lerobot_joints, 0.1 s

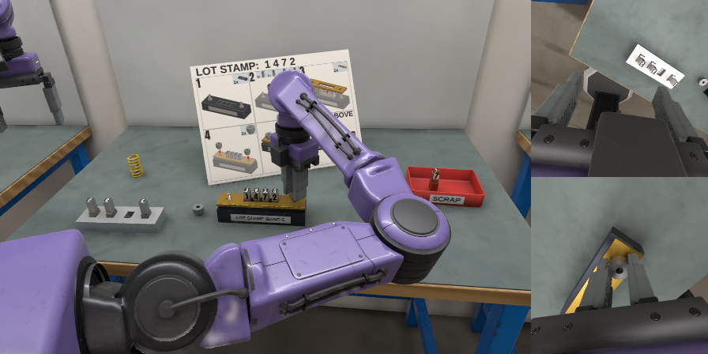R joints 142 94 53 105 -39 -134 -49, 408 -496 73, 0 0 -100, -93 -37 0, 23. L joints 138 -14 33 40 29 -120 73, 557 -6 249, 0 0 -100, 0 -100 0, 94. Torso joints 631. Camera -242 -290 519, 84 -19 -52, -25 -97 -5
{"right_j1.pos": 142.4, "right_j2.pos": 93.7, "right_j3.pos": 53.3, "right_j4.pos": 105.2, "right_j5.pos": -39.2, "right_j6.pos": -134.1, "right_j7.pos": -49.3, "right_grip.pos": 25, "left_j1.pos": 138.0, "left_j2.pos": -13.9, "left_j3.pos": 32.7, "left_j4.pos": 40.0, "left_j5.pos": 28.9, "left_j6.pos": -120.4, "left_j7.pos": 72.7, "left_grip.pos": 100, "t1.pos": 630.7}

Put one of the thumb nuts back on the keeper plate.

{"right_j1.pos": 142.2, "right_j2.pos": 94.0, "right_j3.pos": 52.8, "right_j4.pos": 105.4, "right_j5.pos": -40.3, "right_j6.pos": -133.0, "right_j7.pos": -50.1, "right_grip.pos": 0, "left_j1.pos": 137.8, "left_j2.pos": -14.0, "left_j3.pos": 32.7, "left_j4.pos": 39.6, "left_j5.pos": 28.9, "left_j6.pos": -120.6, "left_j7.pos": 72.9, "left_grip.pos": 100, "t1.pos": 630.7}
